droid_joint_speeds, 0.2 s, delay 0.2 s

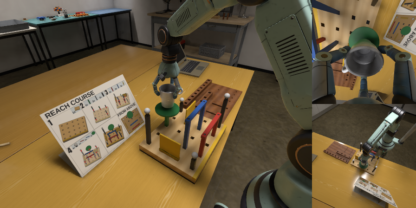R joints 20 24 94 4 54 -6, 474 -171 964, 0 0 -100, 97 -26 0, 73, tips 0 -44 146, 39 22 146, -39 22 146. Torso joints 248. Base. Camera 124 402 1373, 48 -66 -58, -81 -59 -1

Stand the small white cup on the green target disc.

[-0.02, 0.00, 0.02, 0.00, -0.03, 0.04, 0.59, 0.000, 0.000, 0.000, 0.000, 0.000, 0.000, 0.000, 0.000, 0.000, 0.000, 0.000, 0.000, 0.00]
